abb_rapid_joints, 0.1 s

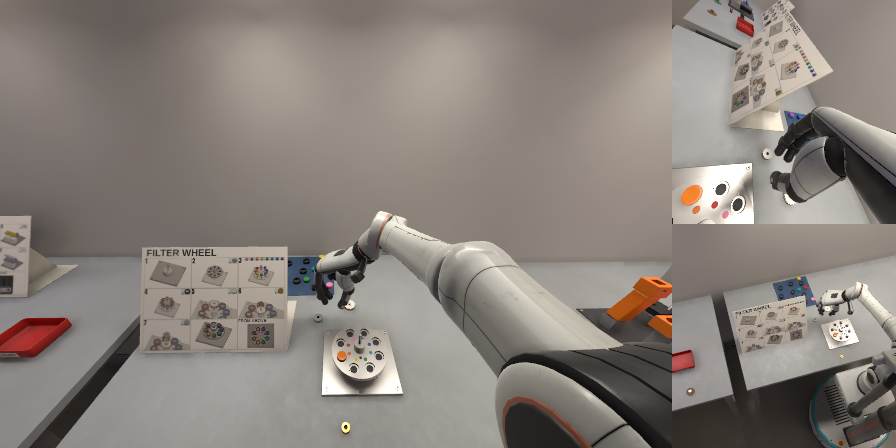R joints -4 -5 115 19 62 -86, 519 147 116, -2 -1 -100, 56 83 -2, 27, tips 21 42 176, 34 91 178, 9 90 178, -14 57 93, -31 55 85. Torso joints 384. Base. Camera 32 154 629, 88 -2 -47, -3 -100 0
MoveAbsJ [-3.7,-5.0,114.5,19.3,62.0,-86.4], vmax, fine, tool0;
g_MoveTo 26.9;
Set_thumb [21.3,42.3,176.3];
Set_index [34.0,90.6,178.0];
Set_middle [9.0,90.3,177.6];
Set_ring [-13.7,57.0,93.5];
Set_little [-30.5,55.4,84.8];
Set_torso [383.9];
Set_base [0.0,0.0,0.0];

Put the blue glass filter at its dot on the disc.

MoveAbsJ [-4.8,2.9,107.7,21.5,59.8,-87.7], vmax, fine, tool0;
g_MoveTo 26.6;
Set_thumb [21.4,42.2,176.3];
Set_index [34.0,90.7,178.0];
Set_middle [9.0,90.4,177.6];
Set_ring [-13.8,56.3,92.8];
Set_little [-30.2,55.4,84.9];
Set_base [0.1,-0.2,0.0];
